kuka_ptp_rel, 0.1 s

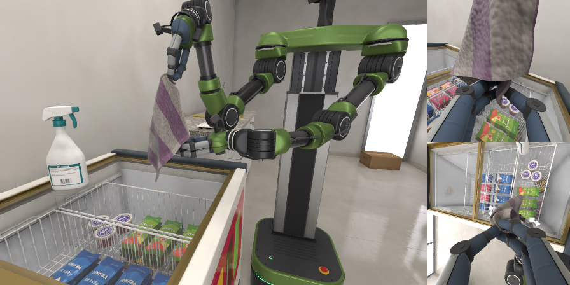R joints 28 55 111 27 -107 158, 626 -451 1203, 35 -15 -92, -92 -23 -31, 0, tips 0 -7 144, 12 8 146, -12 1 146. L joints -41 51 42 86 -65 14, 608 -443 997, 40 -90 -15, -90 -42 10, 0, tips 0 7 146, 12 -6 148, -12 -2 147. Torso joints 512. Camera 1123 -187 1163, -93 -27 -25, -29 96 1

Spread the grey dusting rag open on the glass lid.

R: PTP_REL {A1 0.06, A2 0.38, A3 -2.73, A4 -0.44, A5 2.08, A6 -0.87}
L: PTP_REL {A1 -0.29, A2 -1.63, A3 5.31, A4 -4.68, A5 -1.45, A6 3.98}
